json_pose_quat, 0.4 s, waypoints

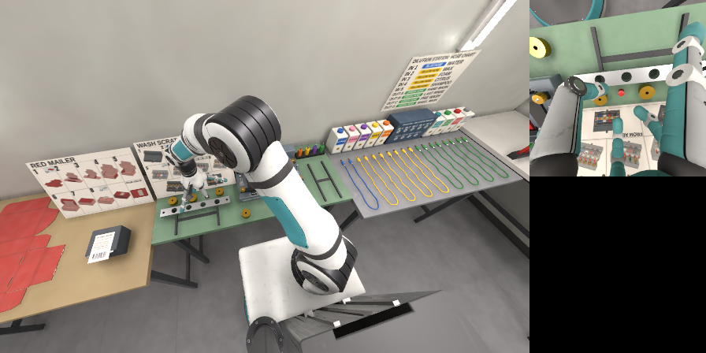R 488 349 137, 0 -1 -100, 88 48 0, 54, tips 0 -35 146, 110 -36 132, 21 28 146, -21 29 146, -113 -36 129. Base. Head -14 54. Camera 13 171 837, 56 -15 -81, -25 -97 0
{"arm": {"position": [0.488, 0.349, 0.137], "rotation": [0.003, 0.512, 0.859, -0.004], "gripper": 0.054, "thumb": [0.000, -0.035, 0.146], "index": [0.110, -0.036, 0.132], "middle": [0.021, 0.028, 0.146], "ring": [-0.021, 0.029, 0.146], "little": [-0.113, -0.036, 0.129]}, "base": [0.000, 0.000, 0.000], "head": [-0.250, 0.950]}

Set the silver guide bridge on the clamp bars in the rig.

{"arm": {"position": [0.483, 0.368, 0.124], "rotation": [0.000, 0.656, 0.754, 0.000], "index": [0.114, -0.037, 0.127], "middle": [0.021, 0.028, 0.147]}, "base": [0.000, 0.000, -0.001]}
